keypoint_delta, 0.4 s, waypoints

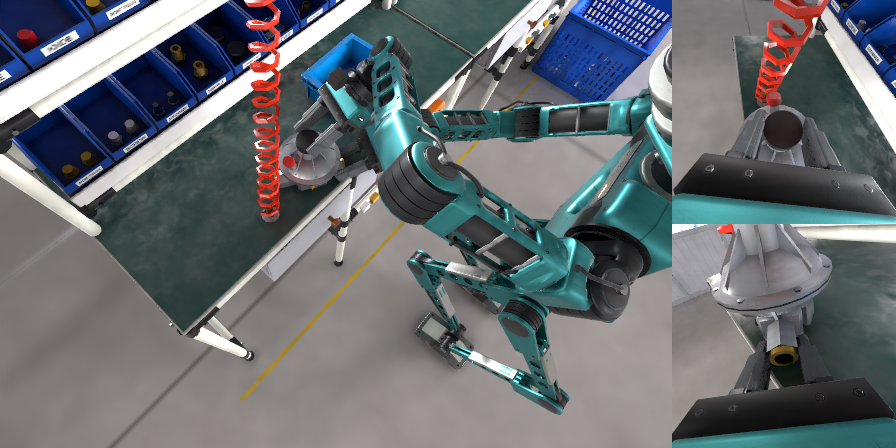R 33 742 473, -88 40 -27, -29 0 96, 39. L -32 609 454, -70 62 -36, -45 0 89, 49. Camera 944, 3 91 40, 100 -4 0

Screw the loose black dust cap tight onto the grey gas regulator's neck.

R501501500488499537510499463 L509498456512500586448500591
